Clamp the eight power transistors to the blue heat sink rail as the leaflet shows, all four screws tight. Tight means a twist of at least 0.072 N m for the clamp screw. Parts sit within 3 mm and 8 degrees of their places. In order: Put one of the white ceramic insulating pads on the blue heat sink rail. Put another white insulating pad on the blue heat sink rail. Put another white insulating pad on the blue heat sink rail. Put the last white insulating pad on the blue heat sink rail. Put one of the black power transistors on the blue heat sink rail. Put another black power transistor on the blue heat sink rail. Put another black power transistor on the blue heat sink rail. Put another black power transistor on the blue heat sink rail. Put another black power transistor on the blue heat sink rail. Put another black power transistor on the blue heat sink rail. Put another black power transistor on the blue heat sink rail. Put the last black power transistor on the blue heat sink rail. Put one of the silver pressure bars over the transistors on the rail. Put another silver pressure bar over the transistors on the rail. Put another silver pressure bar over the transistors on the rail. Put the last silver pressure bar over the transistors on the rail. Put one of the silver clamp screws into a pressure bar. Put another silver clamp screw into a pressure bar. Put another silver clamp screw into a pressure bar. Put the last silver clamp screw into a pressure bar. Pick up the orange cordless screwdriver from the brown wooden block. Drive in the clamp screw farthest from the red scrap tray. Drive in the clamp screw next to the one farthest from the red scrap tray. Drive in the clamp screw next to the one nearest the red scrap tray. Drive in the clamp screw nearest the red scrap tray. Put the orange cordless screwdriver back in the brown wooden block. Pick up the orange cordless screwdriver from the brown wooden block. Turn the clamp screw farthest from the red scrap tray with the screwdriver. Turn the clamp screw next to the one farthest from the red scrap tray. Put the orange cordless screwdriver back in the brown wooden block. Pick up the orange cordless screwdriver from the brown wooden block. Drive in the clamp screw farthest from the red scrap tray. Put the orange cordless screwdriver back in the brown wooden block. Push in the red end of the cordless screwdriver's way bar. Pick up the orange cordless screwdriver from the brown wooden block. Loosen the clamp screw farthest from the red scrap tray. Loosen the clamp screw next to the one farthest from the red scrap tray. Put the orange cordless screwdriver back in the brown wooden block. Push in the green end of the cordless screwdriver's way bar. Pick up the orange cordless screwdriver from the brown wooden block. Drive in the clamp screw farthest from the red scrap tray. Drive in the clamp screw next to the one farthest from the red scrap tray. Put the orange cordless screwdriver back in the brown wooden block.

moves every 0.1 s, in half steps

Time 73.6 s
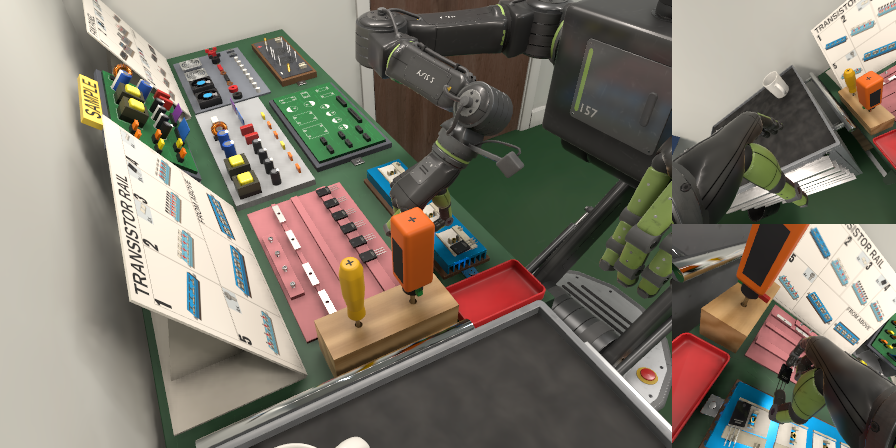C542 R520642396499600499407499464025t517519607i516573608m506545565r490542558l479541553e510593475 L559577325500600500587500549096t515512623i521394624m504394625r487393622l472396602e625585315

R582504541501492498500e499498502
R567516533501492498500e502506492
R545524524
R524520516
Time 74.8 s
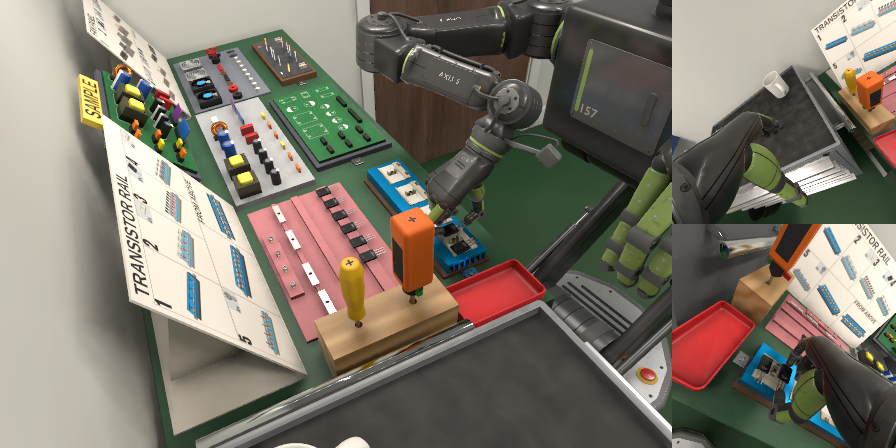C542 R533647402500600500409500458025t517519607i516573608m506545565r490542558l479541553e509594474 L559577325500600500587500549096t515512623i521394624m504394625r487393622l472396602e625585315

R501508504
R501508504
R499506502
R499502502
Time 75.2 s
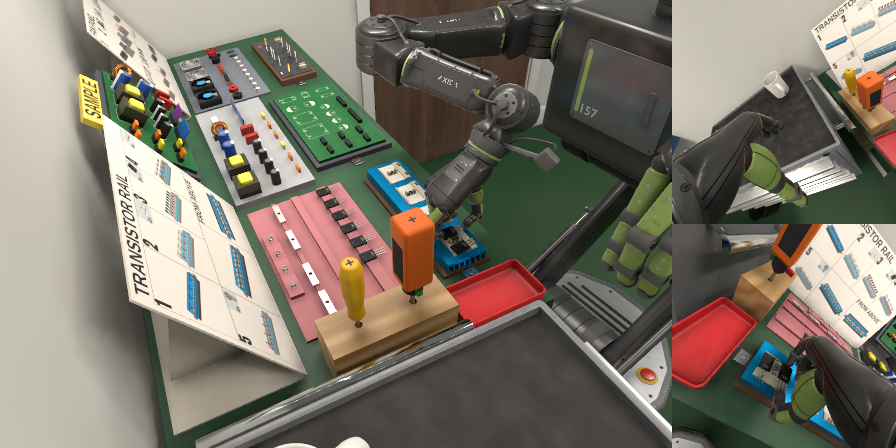C542 R533649403500600500409500458025t517519607i516573608m506545565r490542558l479541553e509596475 L559577325500600500587500549096t515512623i521394624m504394625r487393622l472396602e625585315

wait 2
Rt500502499i501498499
R501498502t501500500i500499500
Rt498498501i500502500
Rt498496501i499504500
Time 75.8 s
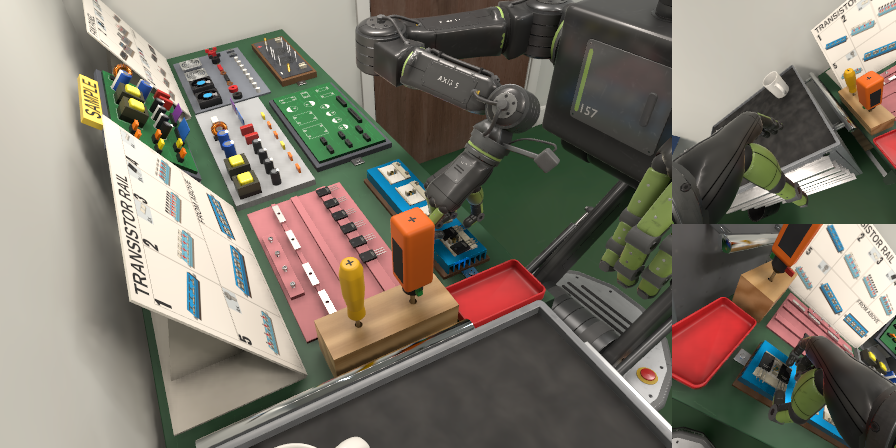C542 R533649403500600500409500458026t516518607i516574608m506545565r490542558l479541553e509596475 L559577325500600500587500549096t515512623i521394624m504394625r487393622l472396602e625585315

R501496502t499497500m500500502r500500501l500500501
Rm500499505r500500503l500499502
R501498502m500499507r500499504l501497503
Rr500500504l501498503
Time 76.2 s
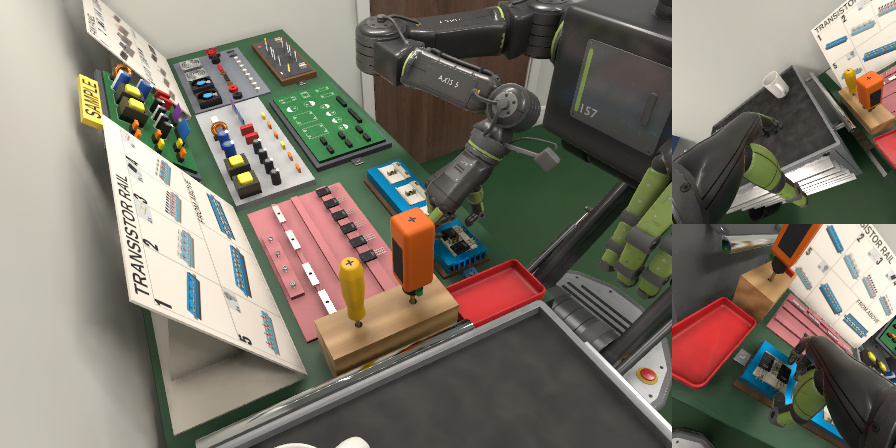C542 R533649403500600500409500457030t516516607i516577608m506544571r490541561l479539555e509596475 L559577325500600500587500549096t515512623i521394624m504394625r487393622l472396602e625585315

Rm500500504r499501503l500499503
R501496502r500500502
R501492502m500500502r500500502l500500502
R499484502
